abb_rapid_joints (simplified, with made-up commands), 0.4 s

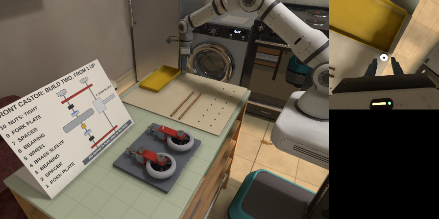R joints 6 54 70 0 56 -41, 729 -75 858, 0 0 -100, 56 -83 0, 40. Torso joints 480. Camera 87 975 1453, 48 -65 -59, -81 -59 -1
MoveAbsJ [6.4,53.7,70.1,-0.2,56.0,-40.6], v10, fine, tool0;
g_MoveTo 40.0;
Set_torso [480.0];

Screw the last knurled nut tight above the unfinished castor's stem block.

MoveAbsJ [6.5,55.9,71.1,-0.2,52.9,-40.8], v80, fine, tool0;
